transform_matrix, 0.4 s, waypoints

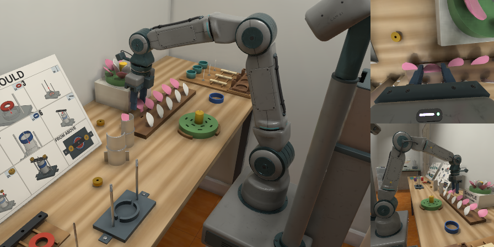R 535 54 66, 9 1 -100, 8 -100 0, 44. Camera -120 901 649, 41 -75 -52, -86 -51 6
matrix: 0.993 0.077 0.090 0.535 0.076 -0.997 0.009 0.054 0.091 -0.002 -0.996 0.066; gripper: 0.044

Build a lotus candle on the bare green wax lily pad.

matrix: 0.993 0.077 0.089 0.534 0.077 -0.997 0.009 0.055 0.090 -0.002 -0.996 0.098; gripper: 0.041
